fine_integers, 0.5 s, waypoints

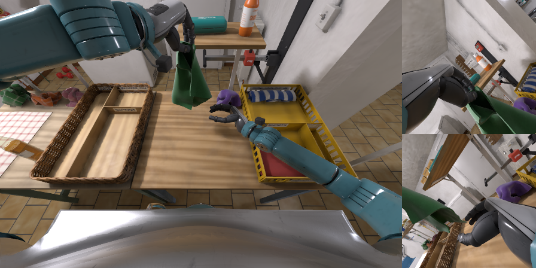R 486 -47 175, 11 99 -3, 98 -11 -15, 36, tips 15 22 124, 21 72 125, 4 72 125. L 518 37 410, 53 -28 -80, -70 39 -60, 3, tips 18 -40 122, 22 -58 125, 4 -59 125. Base. Head 0 57. Camera 127 0 582, 54 0 -84, 0 -100 0
48643,-4719,17523,-13781,-10618,-11671,3550,1513,2151,12444,2123,7218,12526,398,7185,12527,51817,3683,40977,-13778,23310,-7680,325,1799,-4017,12236,2173,-5829,12539,403,-5854,12490,0,0,0,8,10002

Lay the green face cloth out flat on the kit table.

48017,-495,16878,-12085,-3995,-12104,3478,1528,2138,12444,2120,7225,12524,393,7231,12534,51806,3701,40969,-13776,23303,-7687,0,1746,-5257,11758,2048,-4711,12096,432,-5377,12250,1,-6,0,13,9997
